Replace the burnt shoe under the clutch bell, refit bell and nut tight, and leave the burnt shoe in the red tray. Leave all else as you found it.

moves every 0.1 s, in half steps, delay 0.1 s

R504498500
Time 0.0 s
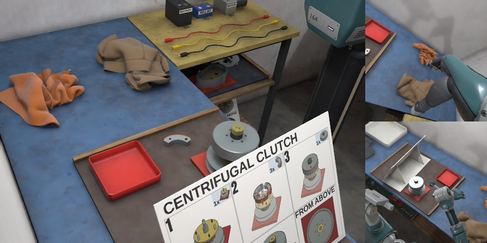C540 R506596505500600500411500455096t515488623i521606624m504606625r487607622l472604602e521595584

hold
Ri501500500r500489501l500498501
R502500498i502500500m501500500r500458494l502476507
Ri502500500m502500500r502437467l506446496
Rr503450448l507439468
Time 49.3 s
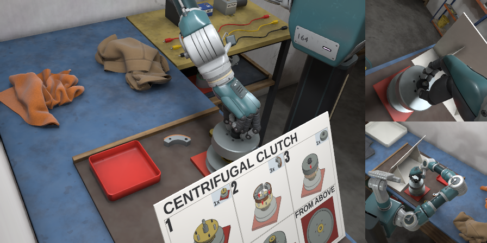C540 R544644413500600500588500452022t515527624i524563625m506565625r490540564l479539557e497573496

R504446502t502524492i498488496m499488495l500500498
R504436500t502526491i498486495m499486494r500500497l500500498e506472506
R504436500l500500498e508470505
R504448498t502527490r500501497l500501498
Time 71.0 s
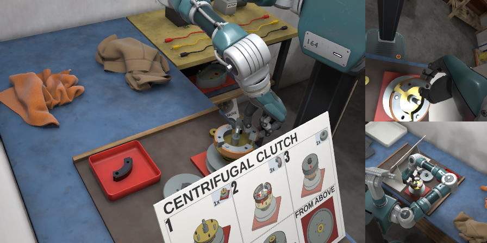C540 R554645415480598497597521515016t515531624i524561626m506562625r490542556l478541551e503585480

R502508496513502491500
R504512498e503506492
R504514502e502504496
R504512500500500500500e502504496
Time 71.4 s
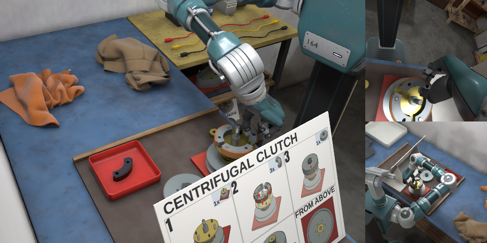C540 R554647415485599505598514515016t515531624i524561626m506562625r490542556l478541551e503588477

R502514500
R502514500
R502514500
R502514500498500502500t501515496i498490497m500494498r500501500
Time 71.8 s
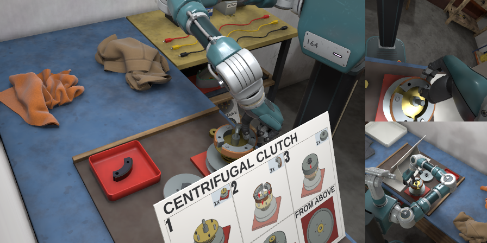C540 R554649415485599505598514515016t515531624i524561626m506562625r490542556l478541551e503589477

R504508502492500507500t500505499i499497499m500498499
R506502504485498511500t500499500i500501500m500501500r500499500
R504500502487498511500t500499500r500499500
R504500502t500499500i500502500m500502500
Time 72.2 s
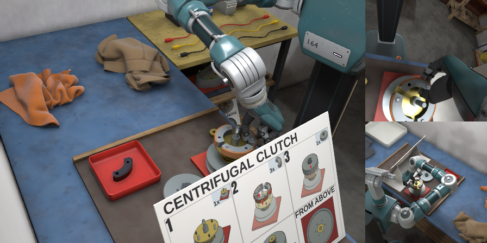C540 R554651415480598498597520515019t515528625i524562626m507562625r490542556l478541551e503589478

Rt500499500i500503500m500503500
Rt500495500i500507500m500506500r500500501l500499501
Rr500498503l501497503
Rt500497500i500504500r500499506l501498505
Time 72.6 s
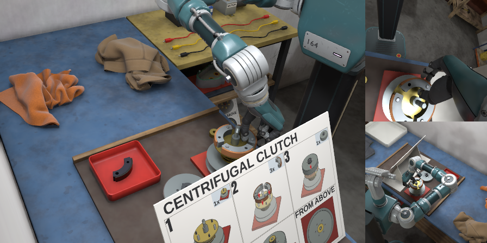C540 R554651415479598497597521515024t515527625i524566626m507566625r490541557l478541551e503588479

R502496500i500501500
R502488500t500501500r500500503
R502474498r500500502l500500502
R502454498r500500502e502474502
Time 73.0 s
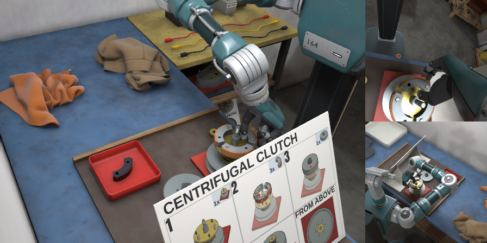C540 R554650415479598497597521515031t515524625i524570626m507569625r490540562l479539556e503588479

R500438498r500500502l500500502e502466504
R496438496r500500502l500500502e502470504
R485452489502502498500r500500502e502482502
R466478474502502496500e502502496
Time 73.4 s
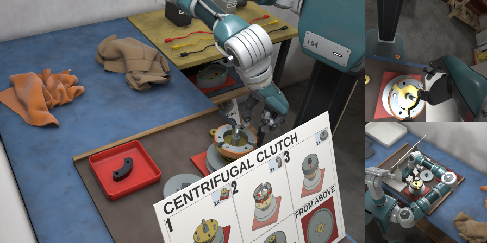C540 R553638414479598497597521515030t515525625i524570626m507569625r490540565l478539559e503582480

R445500458502504494500t500497500i500503500m500503501e503516488
R428522443501506490500t500495500i500505500m500505501e505528482
R415534436501508488500t500495500m500505500
R407542432501508488500
